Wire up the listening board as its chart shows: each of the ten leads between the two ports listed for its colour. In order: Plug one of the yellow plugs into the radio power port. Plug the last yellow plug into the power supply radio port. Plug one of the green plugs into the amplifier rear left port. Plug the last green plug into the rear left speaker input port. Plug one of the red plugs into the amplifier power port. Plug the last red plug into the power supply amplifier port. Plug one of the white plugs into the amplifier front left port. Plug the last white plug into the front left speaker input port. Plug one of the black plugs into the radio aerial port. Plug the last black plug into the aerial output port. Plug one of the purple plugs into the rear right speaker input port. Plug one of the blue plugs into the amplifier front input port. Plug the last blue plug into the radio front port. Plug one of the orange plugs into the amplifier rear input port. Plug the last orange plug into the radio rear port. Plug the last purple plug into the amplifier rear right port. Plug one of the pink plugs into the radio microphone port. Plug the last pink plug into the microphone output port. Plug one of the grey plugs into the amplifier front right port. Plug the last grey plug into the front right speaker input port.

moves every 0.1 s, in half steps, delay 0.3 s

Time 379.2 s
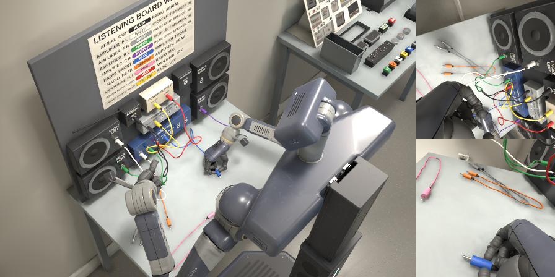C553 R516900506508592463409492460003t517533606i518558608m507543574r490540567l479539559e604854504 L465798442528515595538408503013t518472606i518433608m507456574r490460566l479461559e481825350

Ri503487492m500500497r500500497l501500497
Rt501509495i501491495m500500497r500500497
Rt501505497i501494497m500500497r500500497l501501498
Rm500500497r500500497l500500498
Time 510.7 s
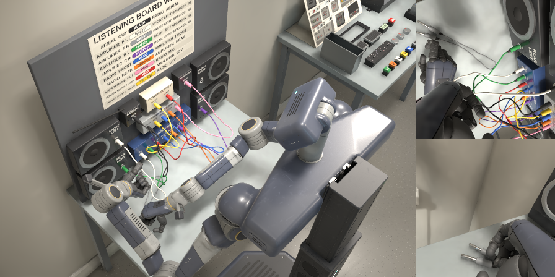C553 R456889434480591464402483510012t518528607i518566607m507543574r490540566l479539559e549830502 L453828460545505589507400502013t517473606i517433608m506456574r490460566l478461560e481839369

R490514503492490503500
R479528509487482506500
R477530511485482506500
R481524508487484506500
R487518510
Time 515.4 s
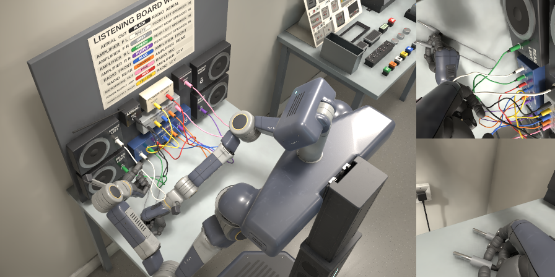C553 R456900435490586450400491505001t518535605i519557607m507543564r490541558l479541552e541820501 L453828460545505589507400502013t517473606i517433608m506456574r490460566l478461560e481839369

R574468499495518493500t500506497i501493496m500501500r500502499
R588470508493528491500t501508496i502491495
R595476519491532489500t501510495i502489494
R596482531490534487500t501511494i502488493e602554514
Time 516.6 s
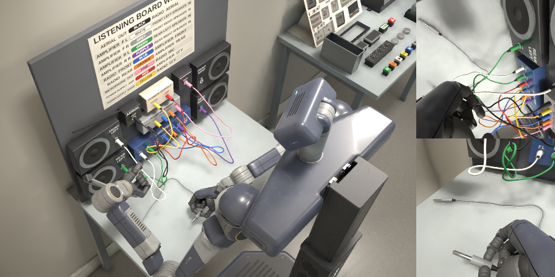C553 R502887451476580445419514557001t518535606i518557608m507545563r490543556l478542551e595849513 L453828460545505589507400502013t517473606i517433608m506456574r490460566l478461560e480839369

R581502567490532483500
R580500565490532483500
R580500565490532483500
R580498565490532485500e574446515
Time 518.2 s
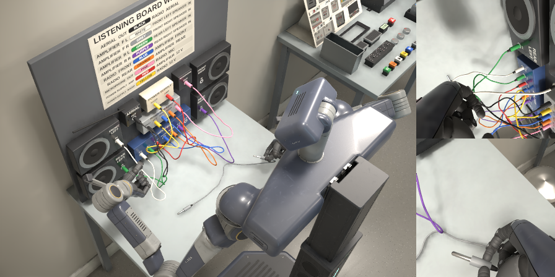C553 R565880511439566456504559581001t518534606i519556608m507545562r490543555l478542550e664797511 L453828460545505589507400502013t517473606i517433608m506456574r490460566l478461560e481839370

R412478523482534504500t501510495i501490494l500499501e459570545
R402480510482534504500t501511494i501488492e451592542
R402484506485534506500t502513493i503487491e440596539
R402488504485534506500t502515492i502485490e429606531
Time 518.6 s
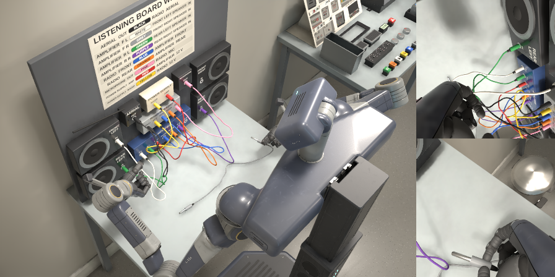C553 R558874525427558464520568570001t518534606i519556608m507545562r490543555l478542550e660789517 L453828461545505589507400502013t517473606i517433608m506456574r490460566l478461560e480839370

R400490504485532506500t503517490i500484488e419624512
R400492506485532506500t503518490e406634491
R400500510489526505500e395622482
R401506516t502518490i504483489e391596483
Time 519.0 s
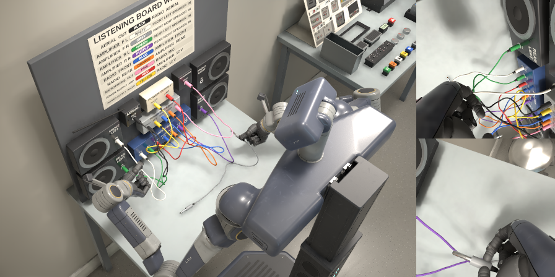C553 R535870527417551477533578553001t518534606i518556608m507545562r490543556l478542551e647810525 L453828460545505589507400502013t517473606i517433608m506456574r490460566l478461560e481839369

R402512522500504500500e395558496
R407516529e403518518
R418514536e421492528
R436510538e441484525
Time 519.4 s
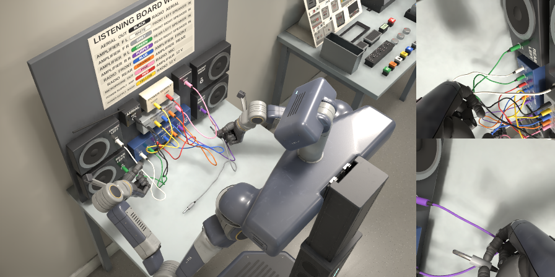C553 R510871531413548486539582542001t518535606i518556608m507545562r490543556l478542551e619838523 L453828460545505589507400502013t517473606i517433608m506456574r490460566l478461560e481839369

R459504531e464486516
Re485494508
R498496504t502517490i504484489
R502496502500500502500t501512494i503488493l501501499
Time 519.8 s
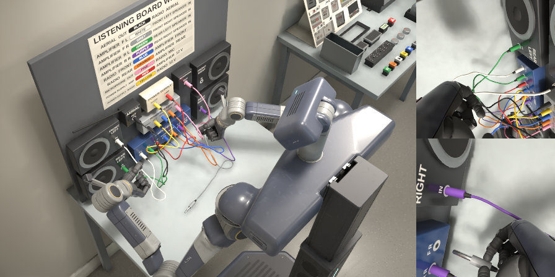C553 R496874537414549486539582542001t518535607i518556609m507545562r490543556l478542551e607837526 L453828460545505589507400502013t517473606i517433608m506456574r490460566l478461560e481839369

Rt500509496i502491495
R502500500
hold
hold
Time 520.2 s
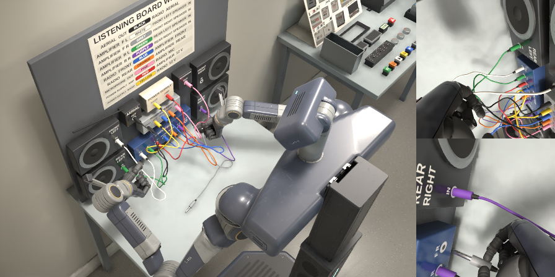C553 R495874538413548486538582542001t518535607i518556609m507545562r490543556l478542551e605836527 L453828460545505589507400502013t517473606i517433608m506456574r490460566l478461560e481839369

R498502502498498496500
R493504507495496495500
R491506507493496493500
R491506505493496493500
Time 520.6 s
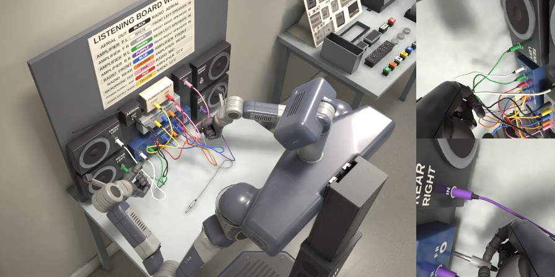C553 R495874538413548486539582542001t518535607i519556609m507545562r490543556l478542550e605836527 L453828460545505589507400502013t517473606i517433608m506456574r490460566l478461560e481839369

R491502505
R493498507
R493498509
R491498511
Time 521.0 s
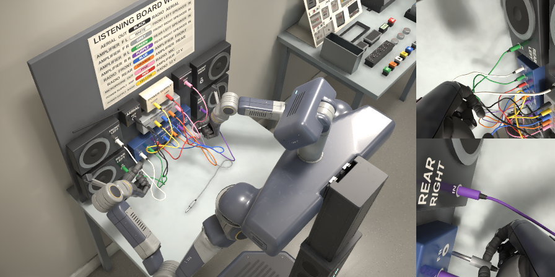C553 R493876540416552481542582540001t518535607i519556609m507545562r490543556l478542550e601834529 L453828460545505589507400502013t517473606i517433608m506456574r490460566l478461560e481839369

R495496511e493488509
R501494510
R505492509
R505492509
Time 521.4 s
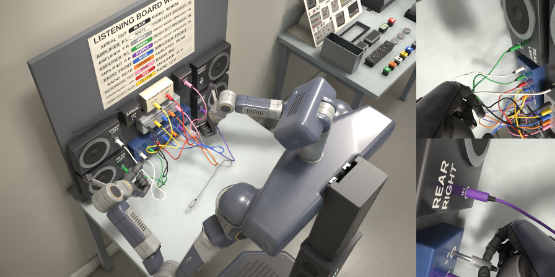C553 R491876542416552481542582539001t517535607i519556609m507545562r490543556l478542550e599833530 L453828460545505589507400502013t517473606i517433608m506456574r490460566l478461560e481839369

hold
R500500502
R494500503
R489500507
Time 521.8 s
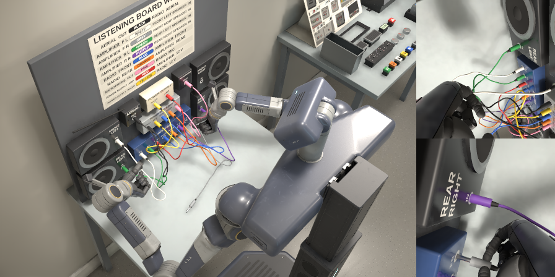C553 R491875544417552481542582540001t517535607i519557609m507545562r490543556l478542550e599831531 L453828460545505589507400502013t517473606i517433608m506456574r490460566l478461560e481839369

R487498512t502510495i502489494l500499501
R486496514t502512494i502488493
R486494514t502514492i501486491
R486492514t503515491i500484489
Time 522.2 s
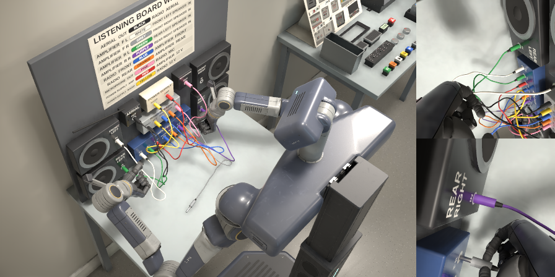C553 R489875545417552481542582539001t517535607i520557609m507545562r490543556l478542550e597831532 L453828460545505589507400502013t517473606i517433608m506456574r490460566l478461560e481839369

R486494514t504517490i500483488
R486494514t505518489i503481487
R488494514i504481487
R488494516
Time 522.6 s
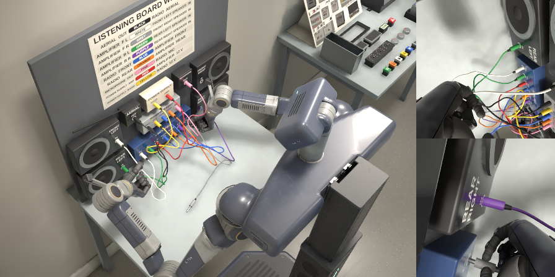C553 R487875547417552481542582539001t514535606i519557609m507545562r490543556l478542551e594829532 L454828460545505589507400502013t517473606i517433608m506456574r490460566l478461560e481839369

R489494511
hold
hold
hold
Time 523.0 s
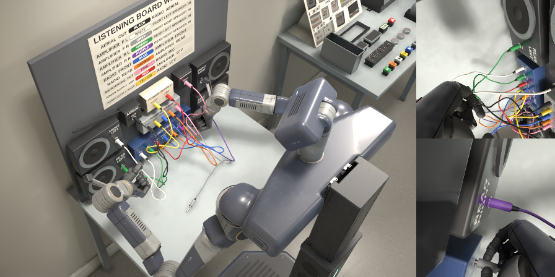C553 R485875549417552481542582539000t514536606i518557609m507545562r490543556l478542551e592829532 L453828460545505589507400502013t517473606i517433608m506456574r490460566l478461560e480839369

hold
R502492498t505516491i504483488m500500501r500500501
R505490491t504508495i502491493m500499505r500499502l501498502
Rt503499500i500501497m500498510r500498505l500499504
Rt503495502i500505498m499500508r500497508l500499505
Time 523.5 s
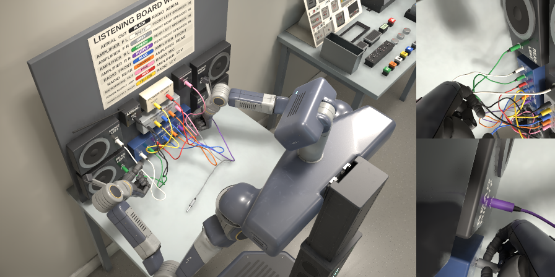C553 R485875549417552481542582539000t514536606i518557609m507545562r490543556l478542551e592829532 L453828460545505589507400502013t517473606i517433608m506456574r490460566l478461560e481839369

Rt502494502
Rt501496501i500502499m500500502r500499504
Rt500499499m500500502r500500502l501500502
hold
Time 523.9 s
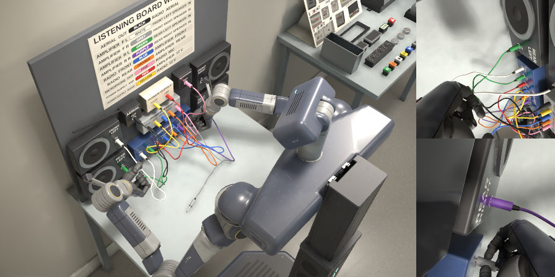C553 R485874548416551481541582540004t518534607i518562608m506544571r490540563l478540556e593829532 L453828461545505589507400502013t517473606i517433608m506456574r490460566l478461560e481839369

R502502500m500500502l500500502
R500502500i500499500
hold
R502500500l501499501
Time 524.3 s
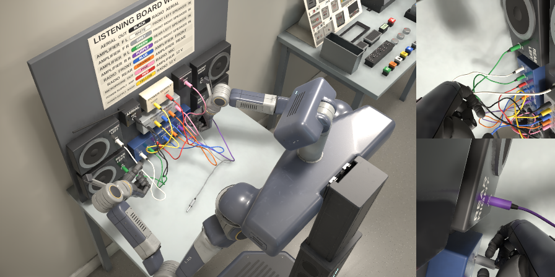C553 R485874548416551481542582540007t518532606i518564608m506544573r490540566l479540558e593829532 L453828460545505589507400502013t517473606i517433608m506456574r490460566l478461560e481839369

hold
hold
R505500493500500502500e504498502
R509502489502500504500
R509500487504502503500
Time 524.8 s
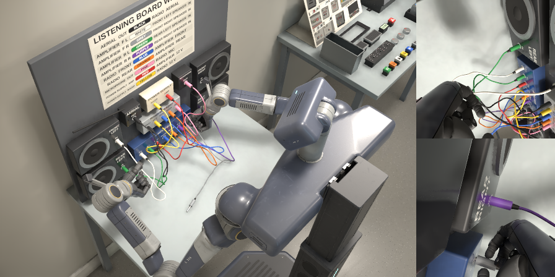C553 R485874548416552481542582540007t518531606i518563608m506544575r490540566l479539560e593829532 L453828460545505589507400502013t517473606i517433608m506456574r490460566l478461560e481839369

R509500489504502503500
R507500491
R503500496
hold
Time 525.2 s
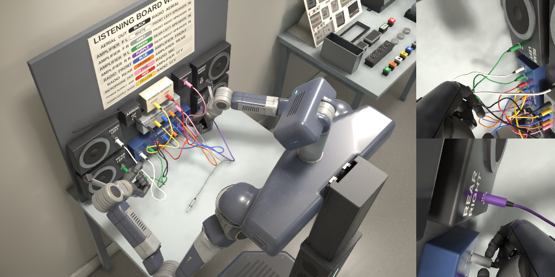C553 R486874546415550483540582541007t518531606i518563608m506544575r490540566l479539560e595830532 L453828460545505589507400502013t517473606i517433608m506456574r490460566l478461560e481839369

hold
hold
hold
R502496500
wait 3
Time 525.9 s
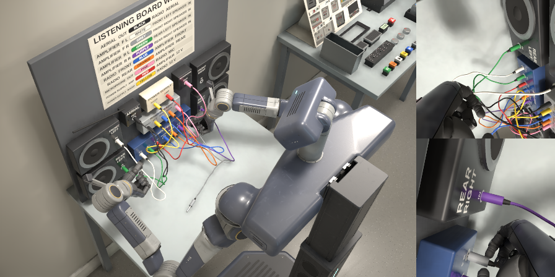C553 R487875545415550483540582541007t518531606i518563608m506544575r490540566l479539560e596831531 L453828460545505589507400502013t517473606i517433608m506456574r490460566l478461560e481839369

Rt500505500
hold
hold
hold
hold
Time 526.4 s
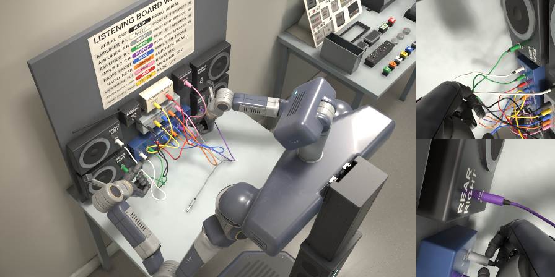C553 R487874545415550483540582541004t518534606i518563608m506544575r490540566l479539560e596831531 L453828460545505589507400502013t517473606i517433608m506456574r490460566l478461560e481839369

Rt500498500
Rt500503497i501493497m500500498r500500499l500500499
Rt501510494i502487494m500500497r500500497l500500497
Rt502515491i503483491m500500497l501500497
Rm500500497r500500497
Rm500500497r500500497l501501497
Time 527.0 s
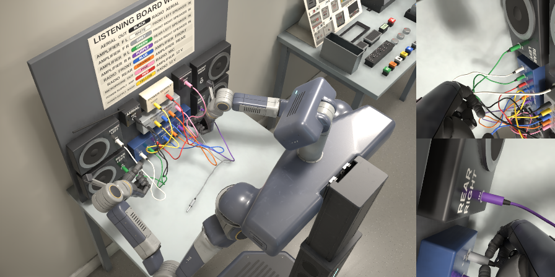C553 R487875545415550483540582541000t518538605i518560607m506544573r490540565l479539558e596831531 L453828460545505589507400502013t517473606i517433608m506456574r490460566l478461560e481839369

Rt501514492i501484490m500500497
Ri501483490m500500497r500500497l500500498
Rt501514491m500500497r500500497l500500498
Rt502510494i503487493m500500497l500500498
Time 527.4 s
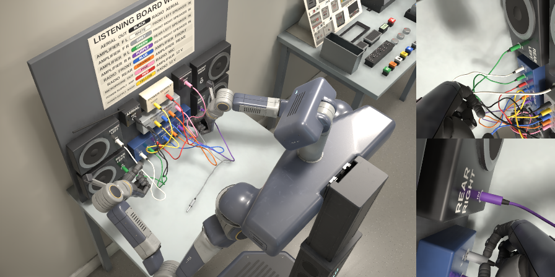C553 R487875545415550483540582541000t519538605i521561608m506544569r490540561l479540555e596831531 L453828460545505589507400502013t517473606i517433608m506456574r490460566l478461560e481839369

R500498500t501506497i502491496m500500497r500501498l500501498
R496496502t501505497i502492496m500500497
R495494505t501507496i501490495m500501498l500501499
R491492507t501509495i502488494r499501499l500501499
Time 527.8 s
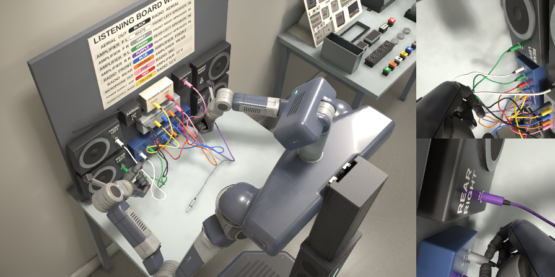C553 R487875545415550483540582541000t518538605i519560608m506544565r491540558l479540553e596831531 L453828460545505589507400502013t517473606i517433608m506456574r490460566l478461560e481839369

R489490509t501511494i502487493
R487490512t502512494i502485492r499502499
R487490510t503513492i503483490
Rt504514492
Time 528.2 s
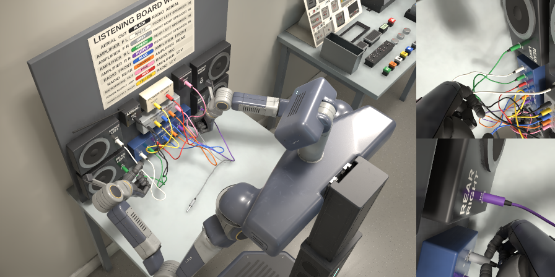C553 R486874546415550483540582541000t516539605i518561608m506545563r490541557l478541551e595830531 L454828460545505589507400502013t517473606i517433608m506456574r490460566l478461560e481839369

Ri500481488
R493492505
hold
hold
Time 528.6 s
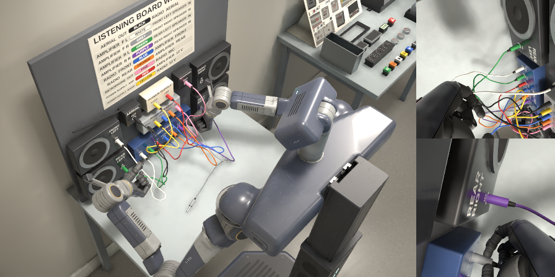C553 R486874547415550483541582541000t515539604i520562609m506545563r490542556l478541551e594830532 L453828460545505589507400502013t517473606i517433608m506456574r490460566l478461560e481839369

R496494500
R500496498
R502496496
R503498494
R503498494
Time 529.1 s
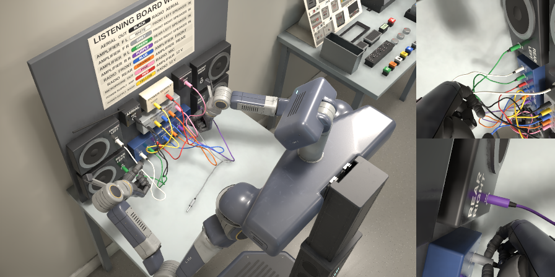C553 R485874547415550483540582541000t515539605i519561609m506545563r490542556l478541551e594830532 L453828460545505589507400502013t517473606i517433608m506456574r490460566l478461560e481839369

hold
hold
Rt503513493i502484490m500500501 L509464493497500504500
Rt502504497i501492494m500499505r500498502l500500503 L517430490495500509500
Rt501493501i499501498m500501507r500499505l501498507 L523410493493500513500
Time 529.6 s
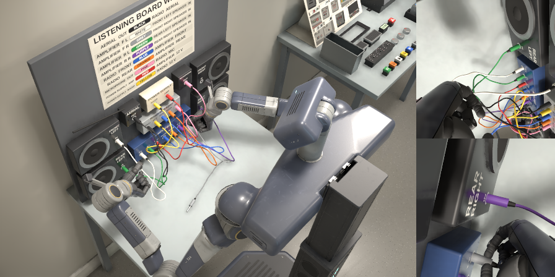C553 R486874547415550483540582541000t516539605i519561609m506545563r490542556l478541551e595831531 L453828461545505589507400502013t517473606i517433608m506456574r490460566l478461560e481839369

R504494498t500491500i497505499m500499509r500499509l500499505 L528402501491502513500e442422489
R514486496t500488502i498506500m500499507r500499507 L536404518491502513500e437402491
R528480497t499493502m500499504l500500502e523494505 L547414537491502513500e441408515
R544472499t500497501e537494506 L553432558491502513500e447422545
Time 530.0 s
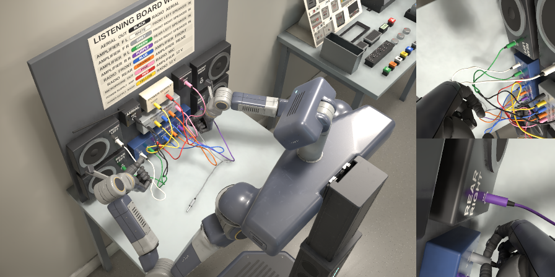C553 R486874546415550483540582541000t517538604i519562608m506544568r490541559l478541554e595831531 L456816459545511589513401506013t517473606i517433608m506456574r490460566l478461560e475833369

R558464499i500499500r500500501e549498502 L555450574491500513500e453428562
R576460493e564502494 L556468584491500513500e460436573
R589458485l500499501e575504487 L555480588493502513500e470440582
R592464479504494500500e580506480 L553490590493502513500e476444587
